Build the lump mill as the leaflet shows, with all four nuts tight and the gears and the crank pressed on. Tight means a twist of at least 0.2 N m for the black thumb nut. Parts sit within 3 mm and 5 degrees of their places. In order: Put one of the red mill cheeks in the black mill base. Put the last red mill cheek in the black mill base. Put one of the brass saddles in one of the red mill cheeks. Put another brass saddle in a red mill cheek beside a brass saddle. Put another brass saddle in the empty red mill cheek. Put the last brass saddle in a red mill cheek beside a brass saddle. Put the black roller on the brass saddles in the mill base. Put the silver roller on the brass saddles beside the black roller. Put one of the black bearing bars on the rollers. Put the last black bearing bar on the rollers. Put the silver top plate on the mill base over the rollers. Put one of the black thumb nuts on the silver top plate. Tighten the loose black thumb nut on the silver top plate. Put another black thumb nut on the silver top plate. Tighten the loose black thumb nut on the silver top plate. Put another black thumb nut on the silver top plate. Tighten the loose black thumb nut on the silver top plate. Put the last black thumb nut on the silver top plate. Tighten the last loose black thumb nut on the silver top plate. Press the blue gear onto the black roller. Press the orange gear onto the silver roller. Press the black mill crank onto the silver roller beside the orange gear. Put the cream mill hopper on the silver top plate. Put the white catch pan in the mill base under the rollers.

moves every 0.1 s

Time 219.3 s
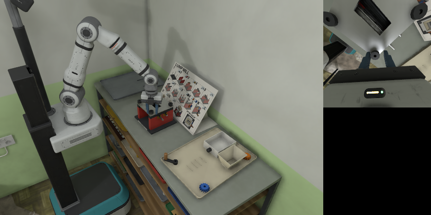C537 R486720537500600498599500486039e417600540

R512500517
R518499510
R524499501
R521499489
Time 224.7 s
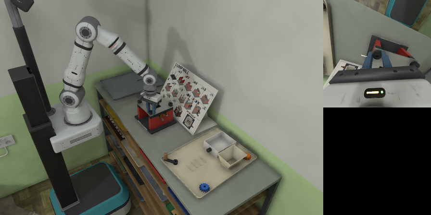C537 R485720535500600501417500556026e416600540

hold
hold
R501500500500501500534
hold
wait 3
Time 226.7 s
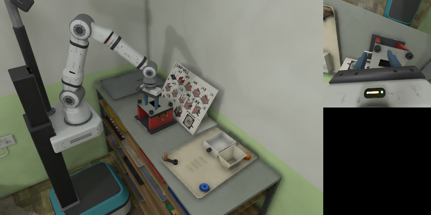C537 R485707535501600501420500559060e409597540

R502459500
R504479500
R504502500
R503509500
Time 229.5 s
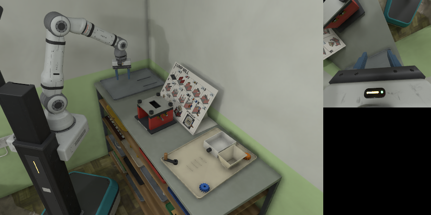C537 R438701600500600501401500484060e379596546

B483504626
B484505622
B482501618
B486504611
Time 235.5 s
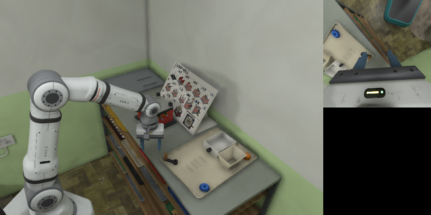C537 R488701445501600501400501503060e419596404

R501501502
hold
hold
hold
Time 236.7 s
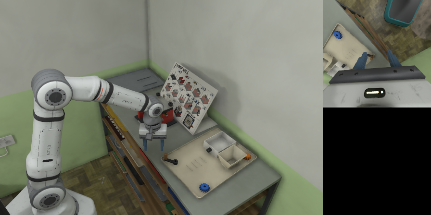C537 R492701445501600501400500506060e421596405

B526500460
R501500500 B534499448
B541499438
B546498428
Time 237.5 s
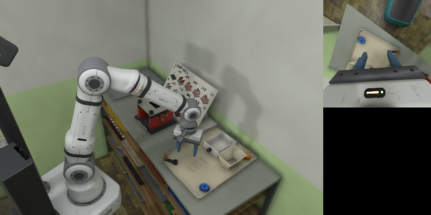C537 R529701438500600501408500539060e446596424

B547493413
B545489426
B541487438
B533488446
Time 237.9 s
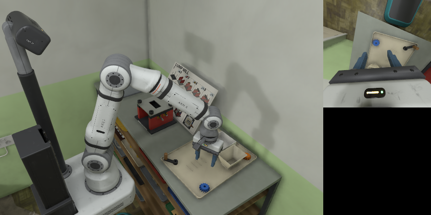C537 R545701426500600501419500558060e462596430

B526486463
B518483482
R501501500 B509483491
R498499502
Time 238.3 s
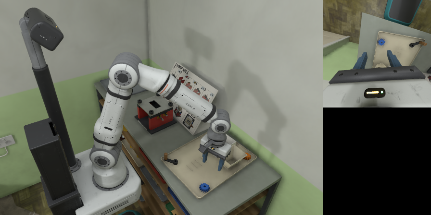C537 R550701423501600501423500563060e470596432

hold
hold
R500500499
hold
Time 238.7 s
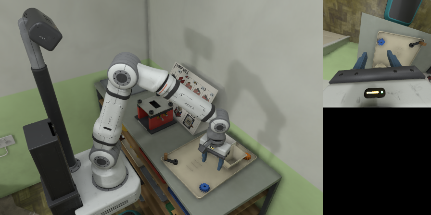C537 R550701423501600500422500563060e470596432

hold
hold
R499500504500493500497 B500500500
R499500508500485500507
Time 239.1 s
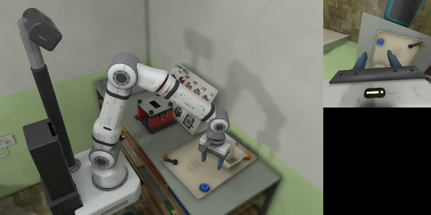C537 R550701423501600501418500558059e469596432

R499500511500476500500
R498501512500469500500
R498504510500465500500
R499508506500463500500
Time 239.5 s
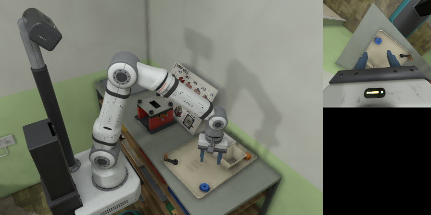C537 R550702428501600501401501516057e469596434

R500511504500462501500
R500512503500462501500
R500513503500463500500
R499515502500465500500
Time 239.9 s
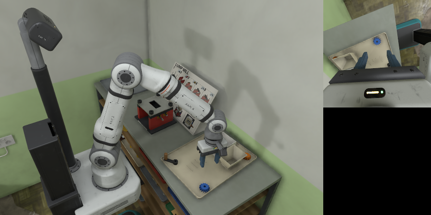C537 R550708430500600501407500463057e472597434

R500522502500473500500
R500530502500482500500
R499537502500491500500
R499540501
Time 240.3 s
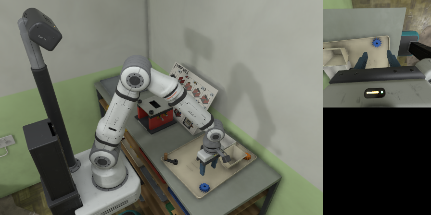C537 R550721431499600500418500442057e479600434

R499543500
R500542500
R499535500
R500526501
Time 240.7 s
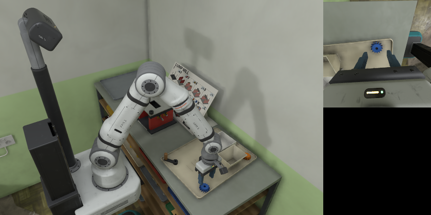C537 R550737431499600500418500443057e490605433

R500514501
R500505500
hold
hold
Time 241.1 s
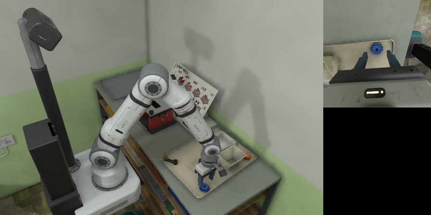C537 R550740431499600500418500443057e493607433

R500508501
R499517501
R499523501
R500523500
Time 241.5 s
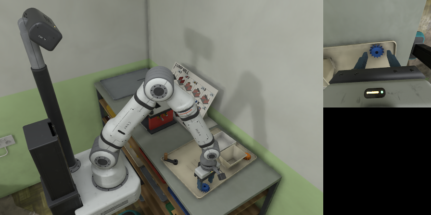C537 R550747431499600500418500443057e497610433

R500519501
R500514501
R500508500
R500503500
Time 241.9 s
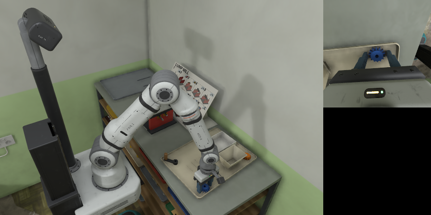C537 R550752431499600500418500443057e502613433

hold
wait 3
R500500500500500500460
R500500500500500500460
R500500500500500500460
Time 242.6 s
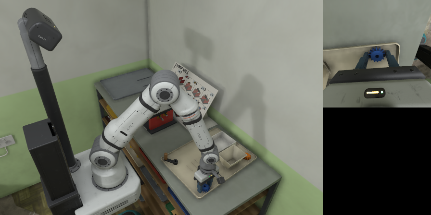C537 R550752431499600500418500443048e502613433

R500499500500500500460
R500499500500500500490
R500500500500500500490
R500496500500500500490
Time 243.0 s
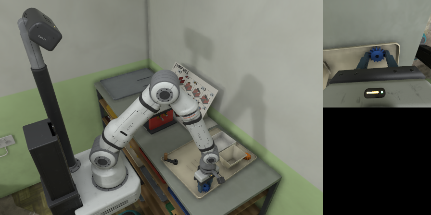C537 R550752431499600500418500443047e502613433

R500487500
R500477500
R499471500
R500471500
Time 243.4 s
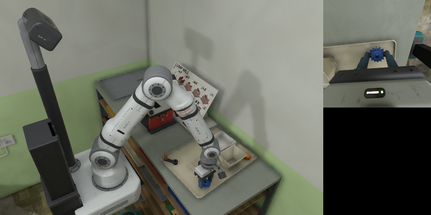C537 R550742431500600500418500443047e496609434

R500477500
R500485500
hold
hold
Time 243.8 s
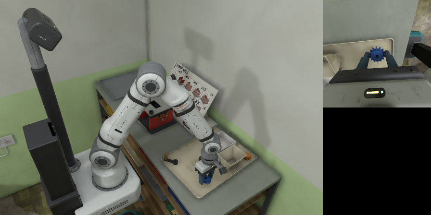C537 R550737431499600500418500443047e491606434

hold
hold
R499488502
R497476507501501501500
R490469522505505505500
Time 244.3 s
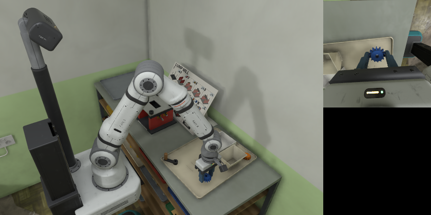C537 R549732432499600501418500443047e487604434

R482472538509511511500
R477482549512517519500
R474492555515521525500
R474497560515521526500
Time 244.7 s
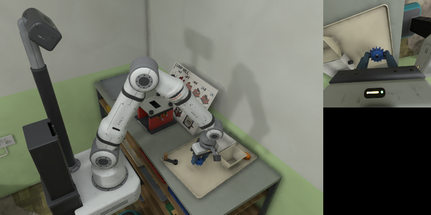C537 R541724451478596519409487462047e486603438

R474498563514519525500
R473497565514519527500
R474496564514520529500
R476495564513519529500
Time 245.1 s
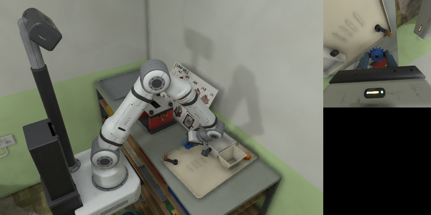C537 R530723477454576545411457482047e495608443

R478494564512518528500
R479494563512517529500
R481494561512517531500
R484494560512517532500
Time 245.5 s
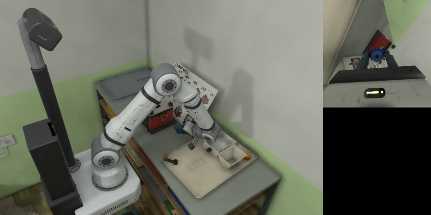C537 R521721503442545568433426491047e504617452

R486494559512517531500
R488496557512516532500
R489503553511513531500
R490521540506505523500
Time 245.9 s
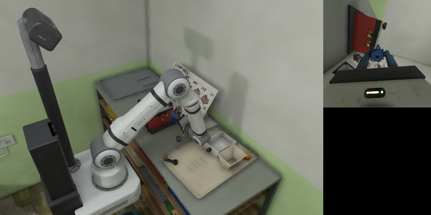C537 R515720527447507584469406488047e513630465

R489536527500498514500
R487530521
R487516519499498502500
R491505512
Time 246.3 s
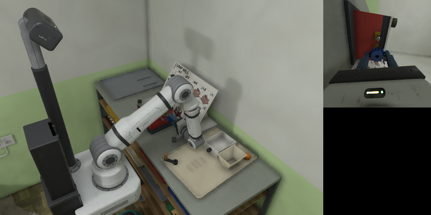C537 R510731538444500583482403487047e517642476

hold
hold
hold
R497499504
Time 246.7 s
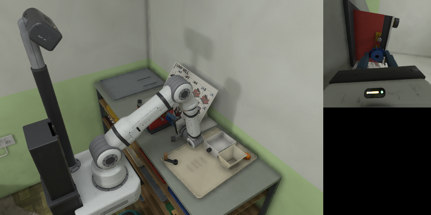C537 R510731539444500583482403487047e517642477

R495499508
R494499509
R495500507
R496500505
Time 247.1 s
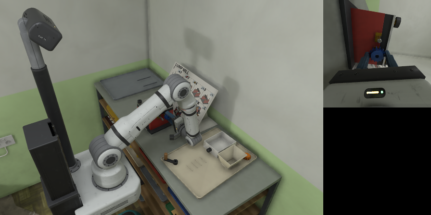C537 R508731542444500583482403487047e516642479

R496500505
R497500504
hold
hold
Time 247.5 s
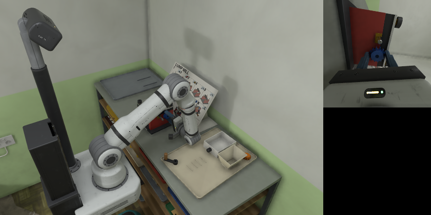C537 R507731543444500583482403487047e515642480

hold
R498499502
R497499505
R496500506
R497500506
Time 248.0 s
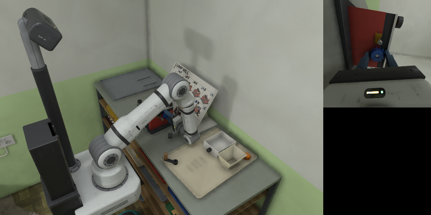C537 R506731545444500583482403487047e514642481

R498500504
hold
hold
R500500502
R501500500
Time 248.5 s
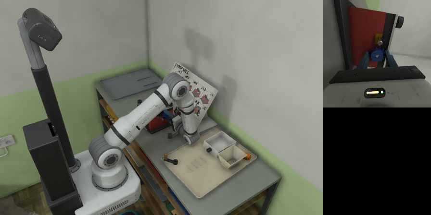C537 R505731545444500583482403487047e514642482

hold
R502500499
hold
hold
R502500499
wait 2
R502500499500501500514
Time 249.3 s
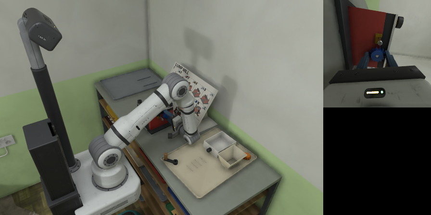C537 R506731545443500582482403487047e514642481

R501500499500501500510
R501500499
hold
hold
hold
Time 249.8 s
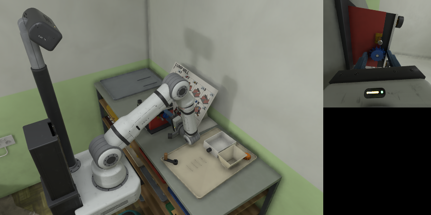C537 R506731545444500583482403487057e514642481

R503500495
R508499487
R515497479
R519493474
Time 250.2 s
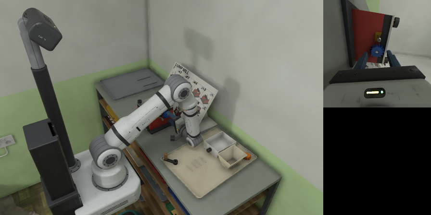C537 R510730538444500583482402488057e516642477

R521481476501504498500
R521464482502510495500
R521463486504508487500
R523478487506498475500
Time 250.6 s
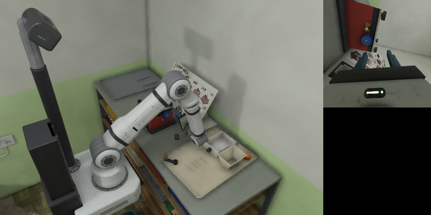C537 R519718530452503588467407486057e514631466

R525494487507489467500
R524501487508484465500
R524503485509482466500
R529504483509482466500
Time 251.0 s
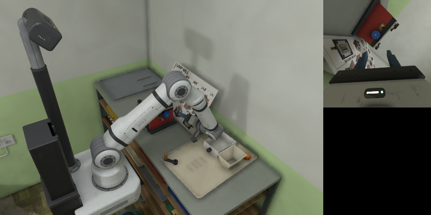C537 R530718524439521576432436464057e514629462

R532504482509481467500
R533504481508481466500
R533504481507481467500
R533504481507479468500
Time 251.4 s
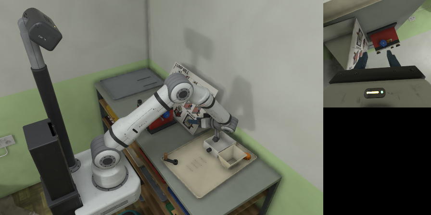C537 R545720516436545562425477438057e516630460

R536504480507478469500
R542504478507477469500
R545503476506476469500
R544503476504475470500
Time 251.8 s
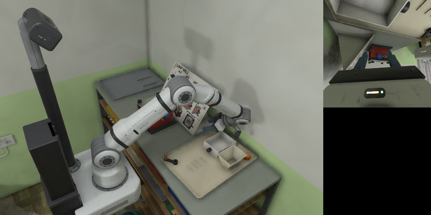C537 R562721507443568546449514415057e518633458

R542504478503474471500
R541504478502473471500
R545503476500473472500
R550503474498472473500
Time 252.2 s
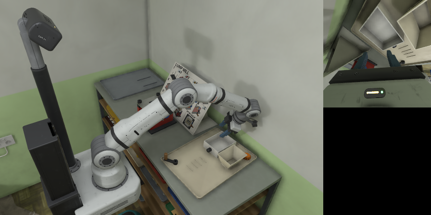C537 R581722497460587528494527404057e520635458

R551503473497471474500
R547503475495471474500
R543505476493471475500
R542509477491470477500
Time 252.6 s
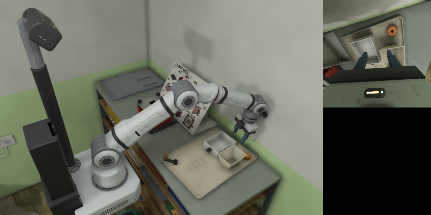C537 R600724487486599508543513411057e522637457

R539519480491475482500
R531530484494486489500
R520535489497494495500
R510533494
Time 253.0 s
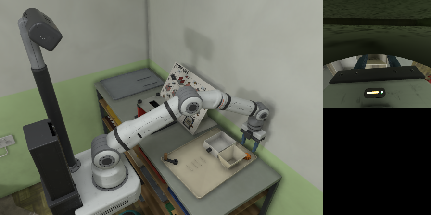C537 R612736480499600499560500420057e526645458

R503522499
R500510501
hold
R499500500
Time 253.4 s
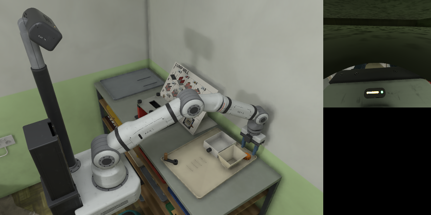C537 R612740480499600499560500420057e528648458

R499500500
R499504500500500500496
R499511500
R499518500
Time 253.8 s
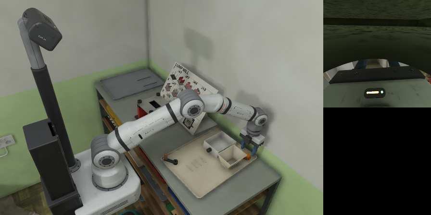C537 R612743480499600499560500420053e528648458

R499522500
R500522500
R500518500
R500512500
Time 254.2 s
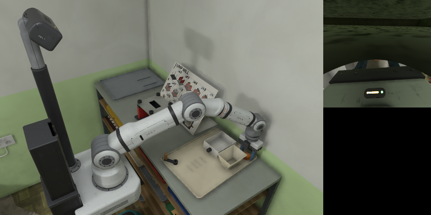C537 R612751480499600499560500420053e530653459

hold
hold
hold
R500500499500500500460
R500500499500500500460
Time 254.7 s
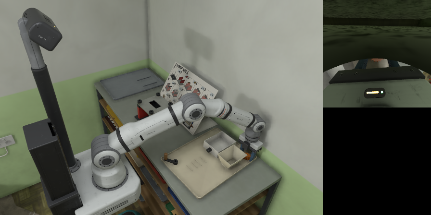C537 R612752480499600499560500420053e530653459

R500500500500500500460
R500499500500500500460
R499499500500500500490
R499499500500500500490
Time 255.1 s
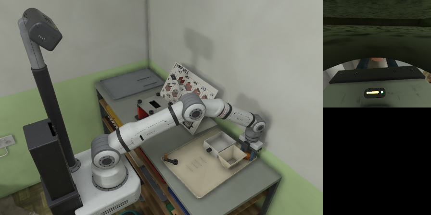C537 R611752480499600499560500420047e530653459

R500495500500500500490
R501487500
R500478500
R499471500
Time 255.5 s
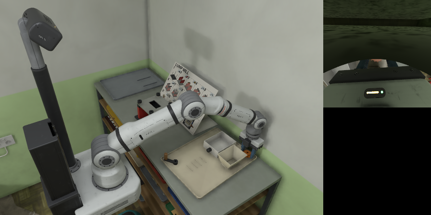C537 R612745480499600499560500420047e529651458

R499471500
R500476500
R500485500
hold
